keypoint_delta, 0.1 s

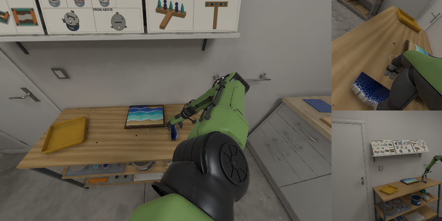R 66 680 472, 0 100 0, -100 0 -4, 63, tips 15 8 125, 23 86 126, 6 86 125, -10 40 66. Base. Head -57 46. Camera 1591, 0 72 70, 100 0 0

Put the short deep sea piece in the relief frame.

R501518499t500500500i500500500m500500500r500500500 B500500500
